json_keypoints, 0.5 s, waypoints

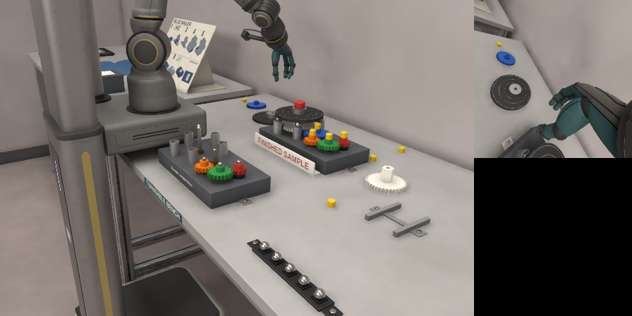R 443 -75 175, 0 -2 -100, 94 33 -1, 40, tips 13 13 104, 17 66 105, 4 66 105. Base. Camera -338 -1098 457, 48 78 -40, 85 -52 0
{"arm": {"points": [443.4, -73.5, 295.2, 415.3, -85.5, 175.4, 471.6, -65.5, 175.1], "thumb": [13.0, 13.3, 104.2], "index": [17.3, 65.5, 104.8], "middle": [3.7, 65.7, 104.9]}, "base": [0.0, 0.0, 0.000]}

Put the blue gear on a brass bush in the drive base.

{"arm": {"points": [489.2, 49.5, 269.9, 464.6, 31.9, 150.0, 514.6, 64.1, 149.7], "thumb": [13.1, 13.1, 104.2], "index": [17.3, 65.6, 104.7], "middle": [3.7, 65.8, 104.8]}, "base": [0.1, 0.0, 0.000]}
